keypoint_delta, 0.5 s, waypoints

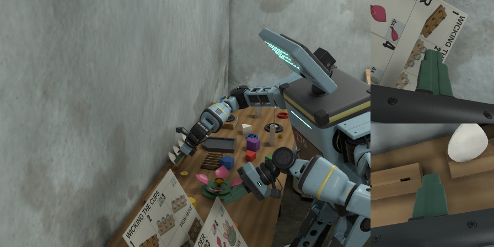R -65 1024 1888, -54 82 17, 32 1 95, 0. L 112 755 1138, -82 57 -10, -56 -82 -8, 0. Base. Camera 1096, -1 40 92, 100 2 0

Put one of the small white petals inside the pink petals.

R486548504500500501500500500 L500500500 B500500500
